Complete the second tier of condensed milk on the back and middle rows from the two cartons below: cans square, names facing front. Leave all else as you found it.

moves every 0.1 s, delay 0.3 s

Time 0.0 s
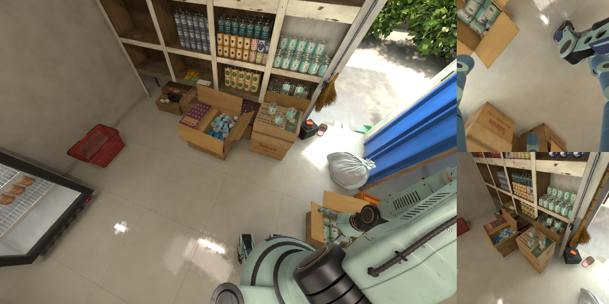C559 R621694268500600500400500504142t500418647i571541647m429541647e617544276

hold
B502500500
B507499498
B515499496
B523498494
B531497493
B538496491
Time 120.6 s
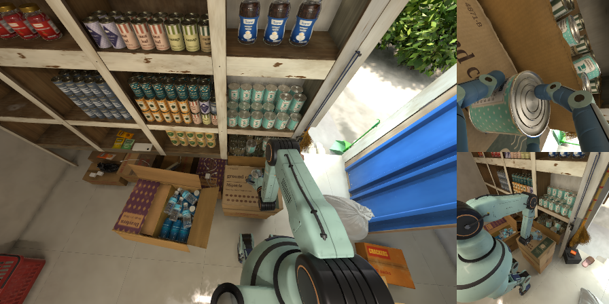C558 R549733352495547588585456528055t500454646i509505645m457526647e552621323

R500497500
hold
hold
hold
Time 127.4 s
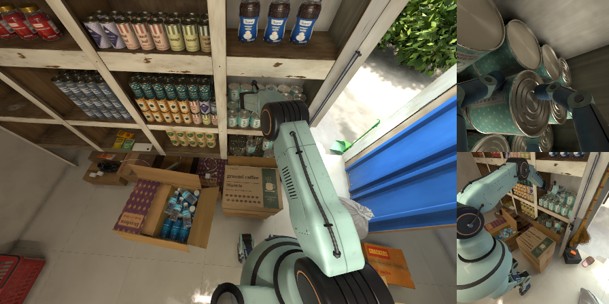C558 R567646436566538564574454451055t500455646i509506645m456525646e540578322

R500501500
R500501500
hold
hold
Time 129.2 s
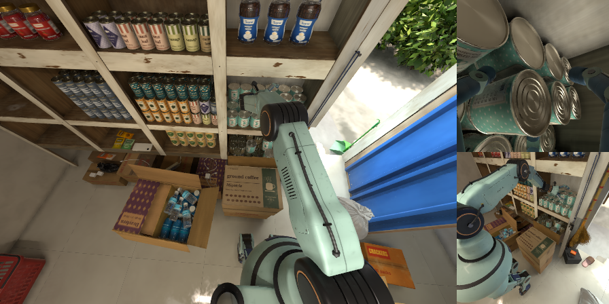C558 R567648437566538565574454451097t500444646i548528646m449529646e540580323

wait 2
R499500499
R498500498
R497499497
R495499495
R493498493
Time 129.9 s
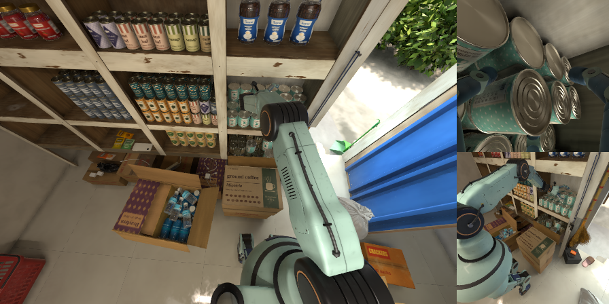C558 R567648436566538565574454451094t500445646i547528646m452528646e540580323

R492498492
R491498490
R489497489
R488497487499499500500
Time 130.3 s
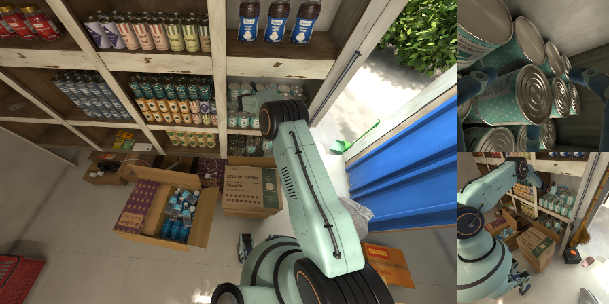C558 R564647434566538565574454451094t500445646i547528646m452528646e539577322

R489497485499498499500
R489496483499497499500
R488496480498496499500
R488495476497494499500
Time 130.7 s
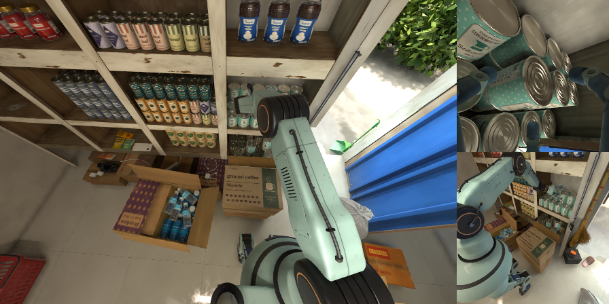C558 R559646429565538565575454452094t500445646i547528646m452528646e536572320

R488495474496493498500
R490497474496492497500
R492499474495491497500t500498500i499499500
R495501474494491496500t500501500i495497500m506497500
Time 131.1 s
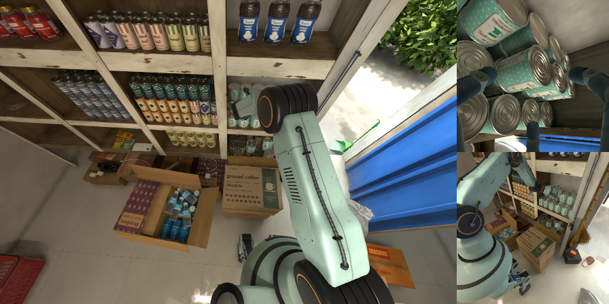C558 R554644419561539569577451459094t500445646i547528646m452528646e535562316

R498503474494490495500t500501500i500500501m501500500
R501505475493489495500i501501500m499500500
R503507476492488494500t500501500i502501500m498501500
R504508476492488493500
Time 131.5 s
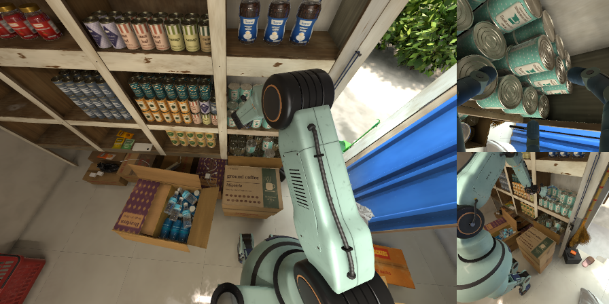C558 R551644408553541574579444474090t500445646i545526646m455526646e535552311

R505508476492488493500i499499500m501499500
R505508477492488493500m500499500
R506509477492488493500t500501500m502499500
R506510478492488493500m501500500
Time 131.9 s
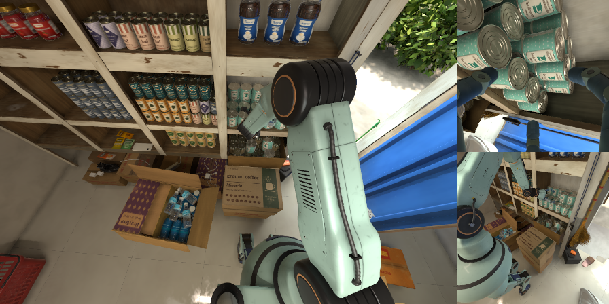C558 R552647398543545578576435495092t500446646i547527647m453527646e538545307

R505509481492489494500
R503506489495494496500
Rm499500500
hold
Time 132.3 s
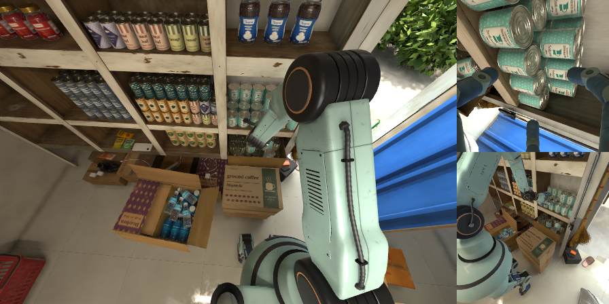C558 R554651388534550580567428517090t500447646i546526647m454526646e542541304

R500500500
R501501499499499500500
R503505494497494497500
R506510489494490494500m501500500
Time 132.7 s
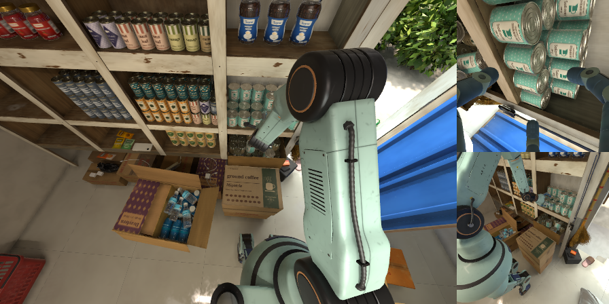C558 R554652386532551579565427521090t500447646i546526647m454526646e543540304

R508513488493488492500
R508514490493488491500
R508515492493488491500
R508515493493488492500t500501500i498499500m502499500
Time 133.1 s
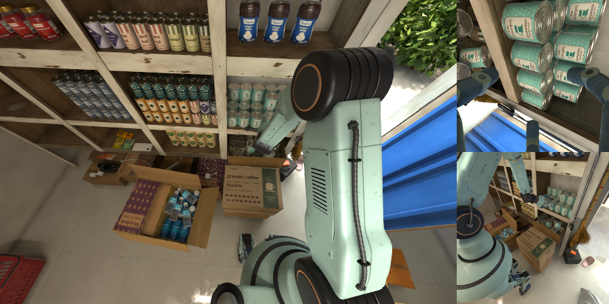C558 R556655383528554579558425532090t500447646i546526647m454526646e545539304

R508516493493488492500i499500500m500499500
R507515494493488491500
R508515494493488491500
R508516493493488492500t500501500
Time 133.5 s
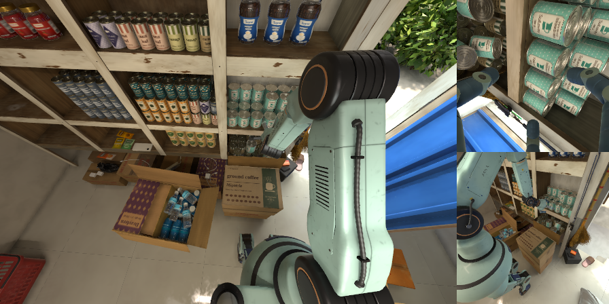C558 R559662379521559578540422548089t500447646i545526647m455526646e549541306

R509516493493488492500
R508515493493487491500m500501500
R508514494493488491500
R508515494493488492500t500501500i499499500m502500500
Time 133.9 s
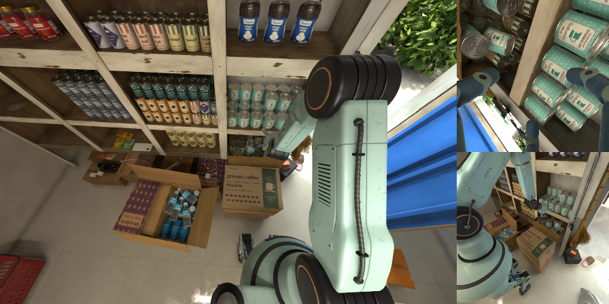C558 R562669376515565575520424562088t500448646i545526647m455525646e554544308

R508515493493488492500m501500500
R507514493494488491500
R507515495494488492500
R507516496493488492500
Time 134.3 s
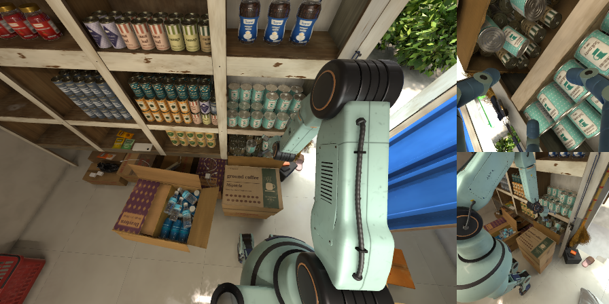C558 R565676373510571570498430571087t500449646i545526647m456526646e558546310

R506515498493488492500
R504514500494487492500
R504515501494487493500
R505514503493487493500t500501500i499499500m501499500
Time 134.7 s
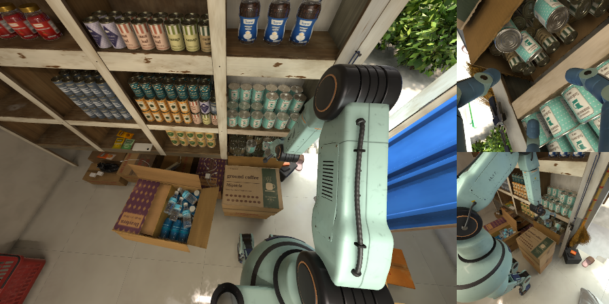C558 R569682371507576564476439575086t500449646i544526647m456526646e562549312

R505514504493487493500
R504514505494487493500
R504515505494487493500
R504515504494487493500t500501500i498499500m501499500
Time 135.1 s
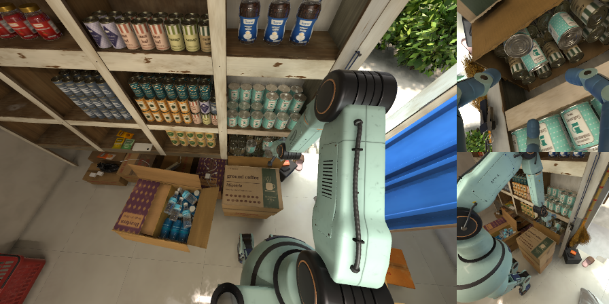C558 R570689372504581558454450574085t500450646i544525647m456526646e564553314

R504515504494487493500i499500500
R504515504494487493500
R503514505494488493500
R502514505494489493500
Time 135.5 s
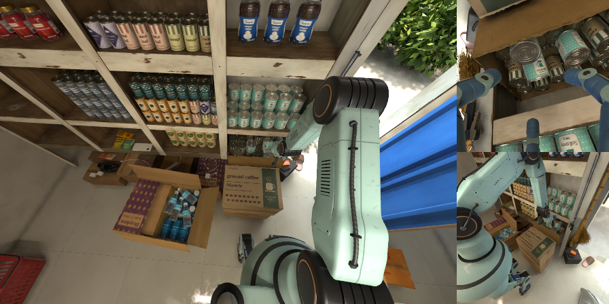C558 R572696373502586551436462566083t500450646i543525647m457525646e566558316

R502515506494490493500
R502515506494492495500
R502514506495495496500
R501513507495497497500t500501500i499499500m502499500
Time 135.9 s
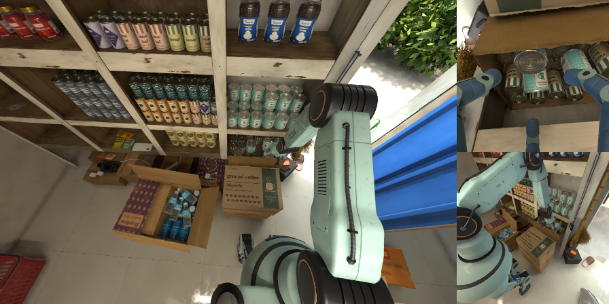C558 R573702375503590543421475556083t500451646i543525647m457525646e567563318

R501513508495498499500m501500500
R501513508495499500500
R501513508494500500500
R501513508494500500500
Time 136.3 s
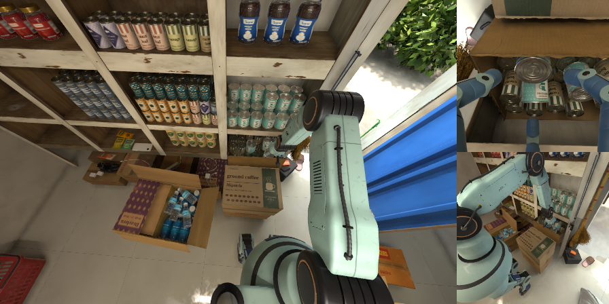C558 R574708378505593536416484552081t500451646i542524647m458524646e566569321

R501512508494500501500
R501512508494500502500
R500512507494500502500
R500511507494499502500
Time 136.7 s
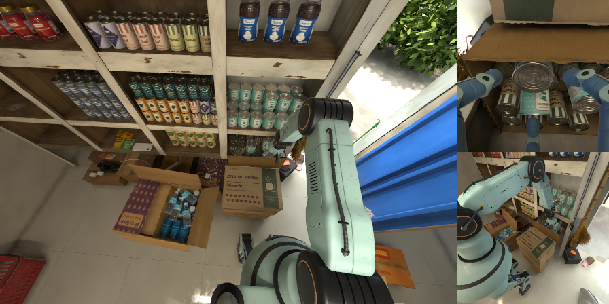C558 R574714381505596528416489553081t500451646i542524647m458524646e566577323

R500510507494499502500
R501509507494500501500
R501508505495500500500
R500506504496500500500
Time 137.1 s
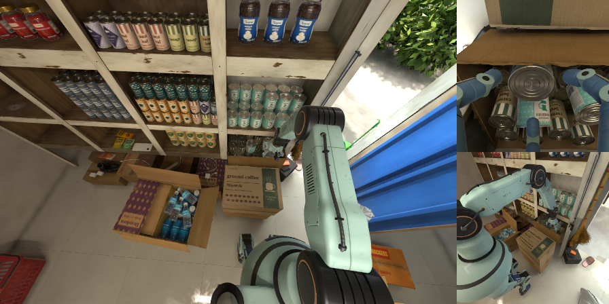C558 R574719384501598519416491553081t500451646i542524647m458524646e567584324

R500504503497500500500
R500502502
R500502501
hold
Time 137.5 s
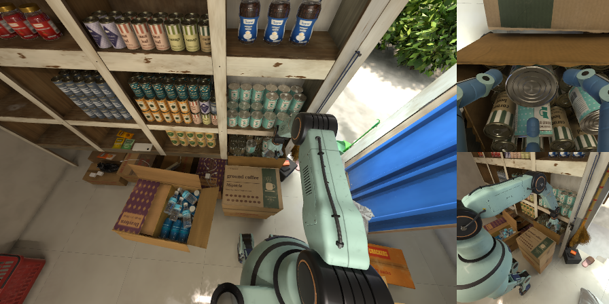C558 R574722386501599511416495554081t500451646i542524647m458524646e567592325

hold
hold
R500501500499500500500
R500502501498500501500
R500504501498500501500
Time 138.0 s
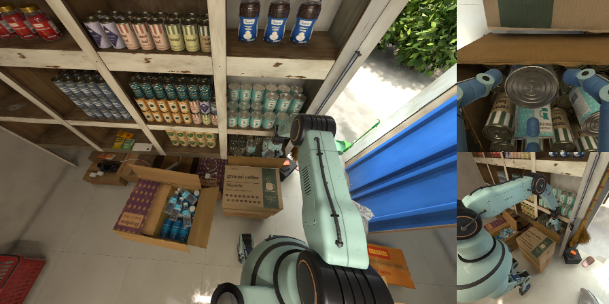C558 R575723387501599511416495554081t500451646i542524647m458524646e567593325

R501506500497500500500
R501507501497500500500
R500507501498500500500t500501500i499499500m501499500
R500506500t500505500i494497500m506496500
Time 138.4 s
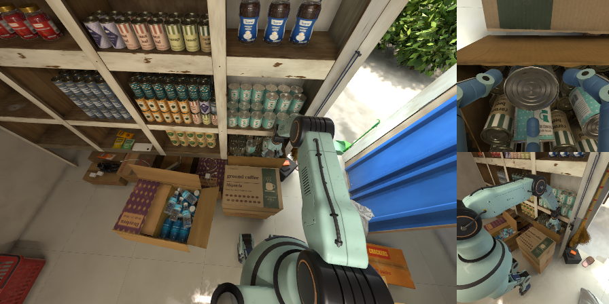C558 R575724387500600508416496554081t500451646i542524647m458524646e567595325

R500505500t500503500i498499500m502499500
R500505500t500504500i495497500m505497500
R500505500t500501500i499499500m501499500
Rt500499500i501500500
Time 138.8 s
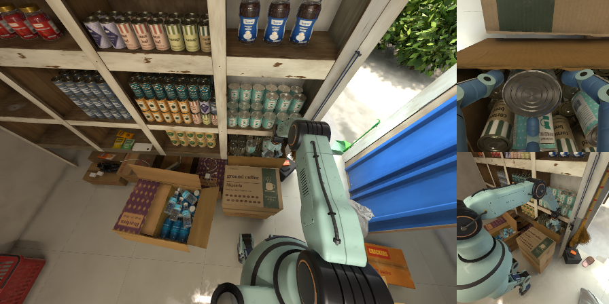C558 R575727387500600506416497554075t500454646i539522647m460523647e567600325

R500502499t500499500i502501500
R500502499t500505500i496497500
Rt500505500i496497500
Rt500501500
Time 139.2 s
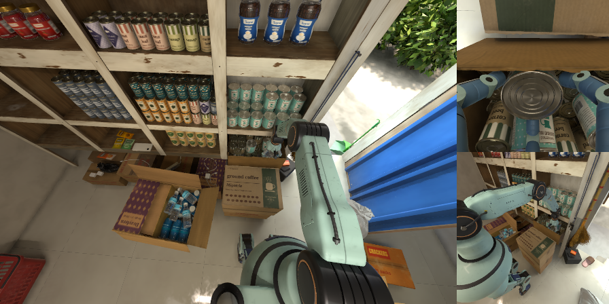C558 R575728387500600506416497554073t500455646i537522647m461522647e567601325

Rt500505499i494495499m508495499
Rt500516496i482488494m521488494
Rt500526492i470481487m533482488
Rt500527491i468480485m535480486
hold
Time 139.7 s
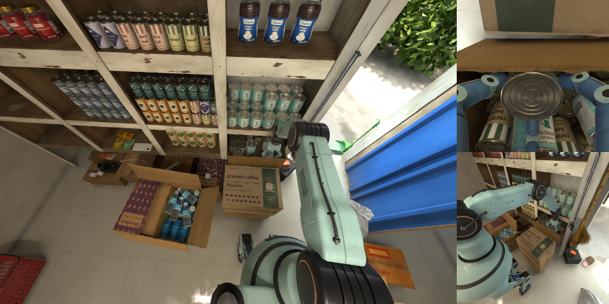C558 R575728387500600506416497554070t500457647i535522647m461522647e567602326

Rt500526492
Rm534481487
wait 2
R500500500
R500499500
R500497500
R500495500
R500492500
R500491500
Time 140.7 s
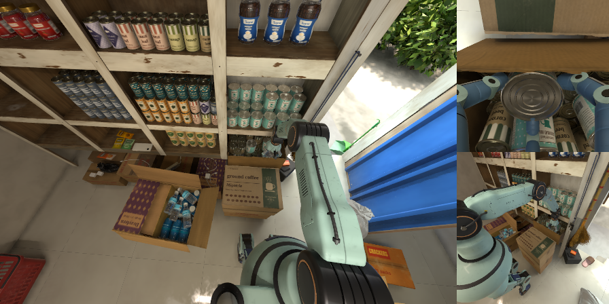C558 R575728387500600506416497554067t500459646i534521646m462522646e567602325

R500491500
R500491500
R500491500
R500491500
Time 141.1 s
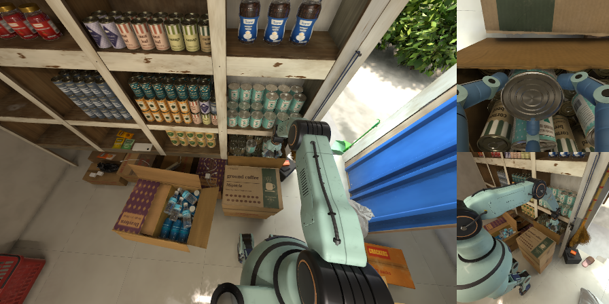C558 R575726387500600506416497554067t500459646i534521646m463522646e567599325

R500491500
R500491499
R500492498502500500500
R500492498504500500500i468481486m533480487
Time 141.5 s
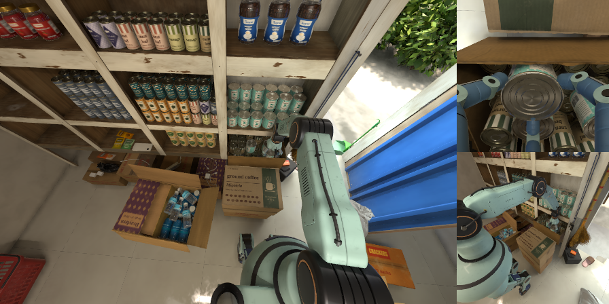C558 R575723387500600506416497554067t500459646i534521646m463522646e567596325

R500492498504500500500
R500492497505500500500
R500492497505500499500
R500492497505500499500
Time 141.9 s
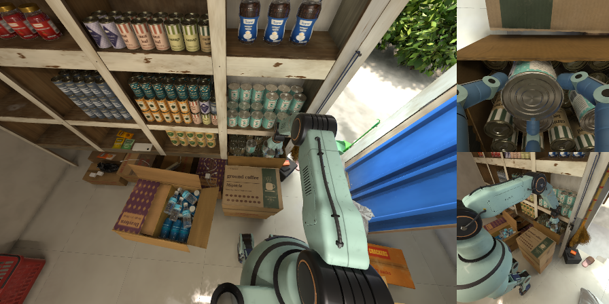C558 R575720387500600509416495554067t500459646i534521646m463522646e567592325

R500493497505500500500
R500493496504500500500
R500492496504500500500
R500493496504500500500
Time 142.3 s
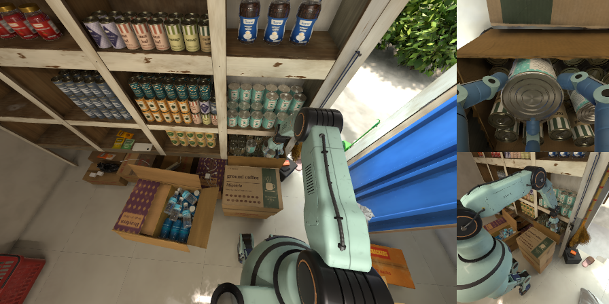C558 R575717386501599516416492553067t500459646i534521646m463522646e567586324

R500492496504500500500
R500491496503500500500
R500491496503500500500
R500491496
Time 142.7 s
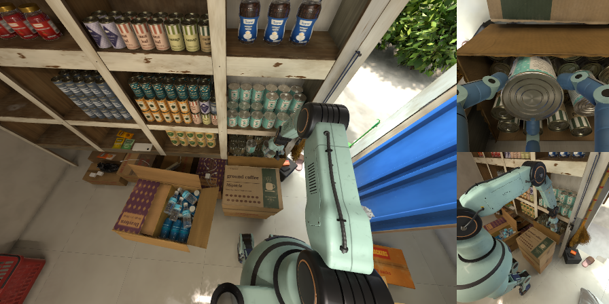C558 R575715385501597523416488553067t500459646i534521646m463522646e567581323

R500490497502501500500
R499490497
R499490497501500500500i467482485m533479486
R500490497
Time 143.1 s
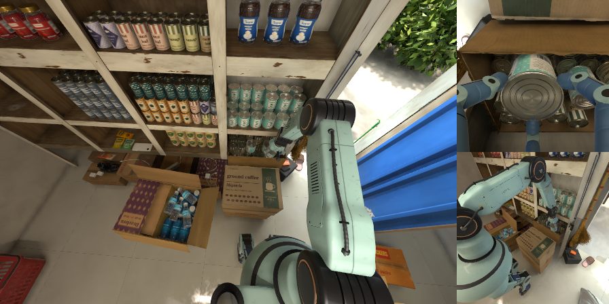C558 R575712383501596527416486552067t500459646i534521646m463522646e567576322

R500490497
R500490497
R499491497
R500491496
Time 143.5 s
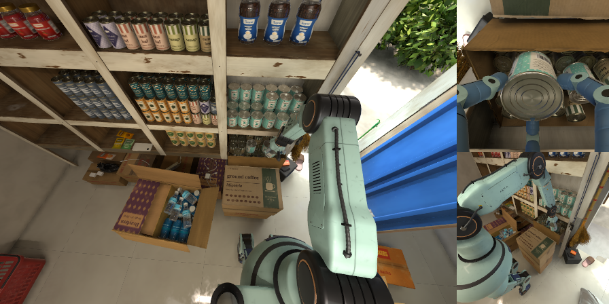C558 R575708382501596529416485552067t500459646i534521646m462521646e567572321

R500491495
R500493494499500500500
R499494492
R499495490499500500500
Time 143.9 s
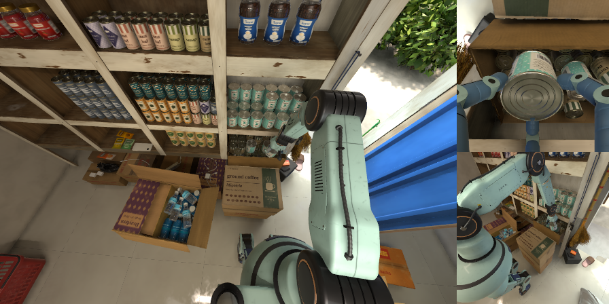C558 R574704381501596529416485552067t500459646i534521646m462521646e567569320

R500496491499500500500
R500496492498500500500
R500496495
R499497497
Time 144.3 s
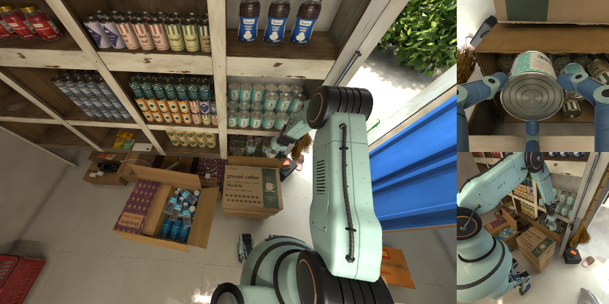C558 R574702378501596528416486553067t500459646i534521646m462521646e567565319

R500499498
R500499499
hold
hold
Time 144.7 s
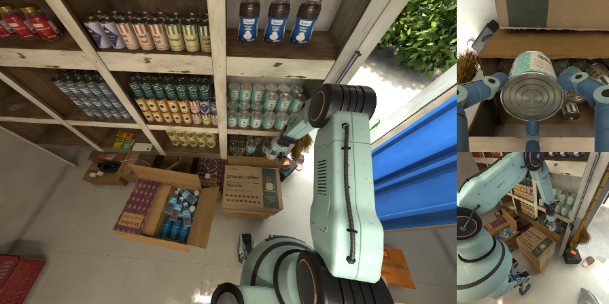C558 R574701375501597526416487553067t500459646i534521646m462521646e567564318

R499499499500501500500
R499499497499504500500
R498499495499507501500
R496500493498510501500
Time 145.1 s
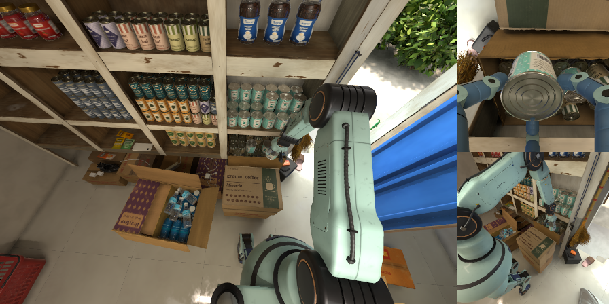C558 R574701375501597526416487553067t500459646i534521646m462521646e567564318

R495501491497513501500
R495501490496515502500
R494500489496517502500
R493501488496517502500
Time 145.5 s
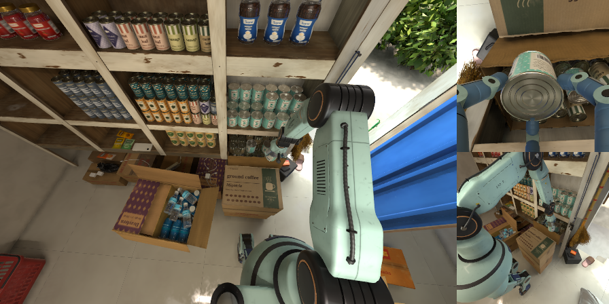C558 R573702373503597523423488563067t500459646i534521646m462521646e566563318

R493501488496518502500
R494501487496518502500
R494501488496518502500
R493502488495518502500
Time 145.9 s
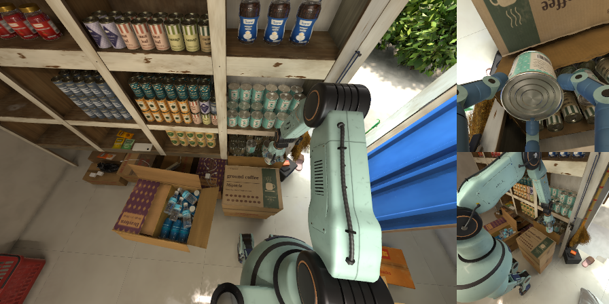C558 R570703367505599516442490581067t500459646i534521646m462521646e563563319

R493502490496517502500
R493503490497517502500
R494504491497518502500
R494506492498518501500
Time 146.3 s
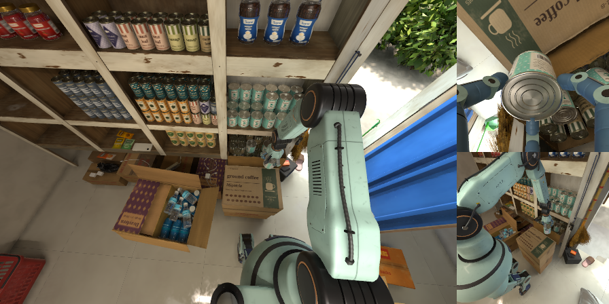C558 R567704362505600508466494594067t500459646i534521646m462521646e561563319

R494507494499518501500
R493507495500518501500
R493507496500518500500i468481486m534481486
R494508496500518500500
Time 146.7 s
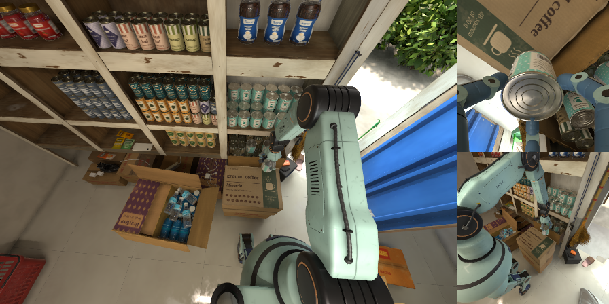C558 R565707358505600503493497600067t500459646i534521646m462521646e560565320

R494508496500518500500
R494508496500518500500
R494509495500518500500
R493508495500518500500
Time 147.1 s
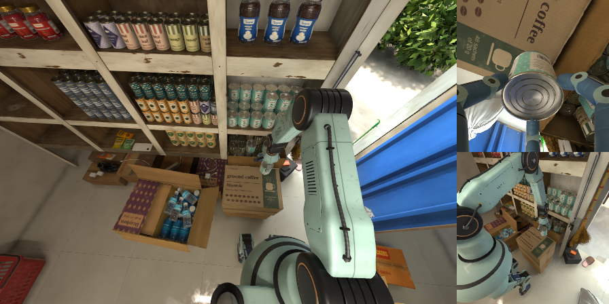C558 R562710357505600502520497598067t500459646i534521646m463522646e558568321

R493508496500518500500
R495507497500517500500
R497504497500511500500
R499500499
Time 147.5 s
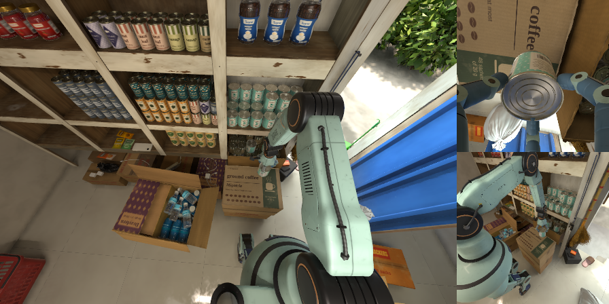C558 R559715355505600500546498589067t500459646i534521646m463522646e556571322

R500499500
hold
R500499500500501500500
R497502498500507500500
R494506497500514500500
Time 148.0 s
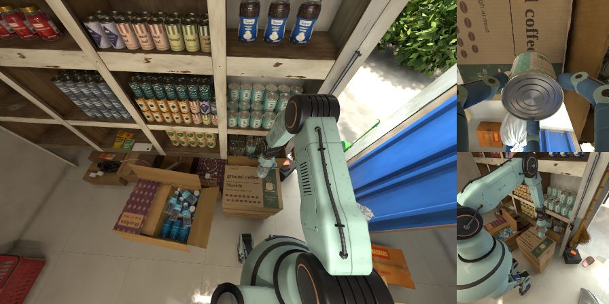C558 R558717354505600499558498582067t500459646i534521646m463522646e555573322

R493509497500518500500
R494509496500519500500
R494509496500518500500
R494509497500518500500
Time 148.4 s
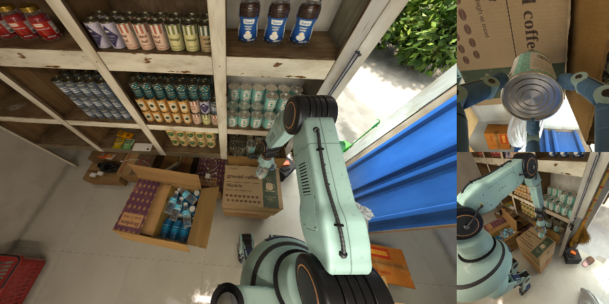C558 R557718353505600499566498575067t500459646i534521646m463522646e555574323

R494510498500518500500
R495510499501518500500m533479486
R496509499501518500500
R495510498500518500500
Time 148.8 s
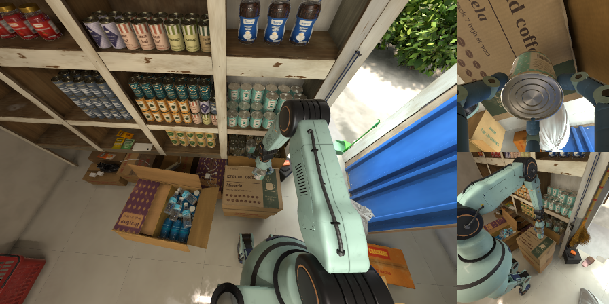C558 R554723352505600497584498554067t500459646i534521646m463522646e553579324

R495510499500518500500
R495511500500518500500
R496511499500517500500
R496510499500516500500
